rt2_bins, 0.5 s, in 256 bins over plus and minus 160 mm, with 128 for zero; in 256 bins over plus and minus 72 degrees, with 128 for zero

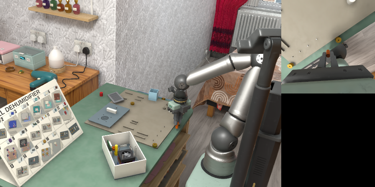R 293 -80 59, 0 0 -100, -49 -87 0, 13. Base. Camera -121 1188 921, 39 -79 -47, -88 -47 5

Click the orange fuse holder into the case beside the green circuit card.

0 161 181 163 129 128 123 239 128 128 128
